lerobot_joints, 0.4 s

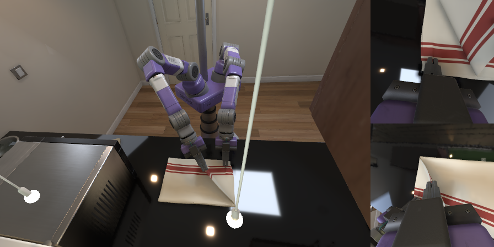R joints 65 32 38 98 -36 16 11, 522 -466 109, 62 0 -79, -34 -90 -26, 2. L joints -42 88 5 42 -29 37 14, 522 -340 21, 34 -35 -87, -71 -70 0, 2. Torso joints 287. Camera 865 -706 754, -64 35 -68, 58 81 -13
{"right_j1.pos": 64.8, "right_j2.pos": 32.3, "right_j3.pos": 38.5, "right_j4.pos": 97.9, "right_j5.pos": -36.3, "right_j6.pos": 16.2, "right_j7.pos": 11.4, "right_grip.pos": 2, "left_j1.pos": -41.8, "left_j2.pos": 87.9, "left_j3.pos": 4.9, "left_j4.pos": 42.2, "left_j5.pos": -29.0, "left_j6.pos": 37.0, "left_j7.pos": 13.8, "left_grip.pos": 2, "t1.pos": 287.3}

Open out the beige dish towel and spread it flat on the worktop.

{"right_j1.pos": 66.7, "right_j2.pos": 31.5, "right_j3.pos": 39.9, "right_j4.pos": 98.8, "right_j5.pos": -35.2, "right_j6.pos": 15.7, "right_j7.pos": 11.2, "right_grip.pos": 5, "left_j1.pos": -41.9, "left_j2.pos": 86.3, "left_j3.pos": 4.6, "left_j4.pos": 44.4, "left_j5.pos": -29.1, "left_j6.pos": 35.9, "left_j7.pos": 14.4, "left_grip.pos": 5, "t1.pos": 287.3}
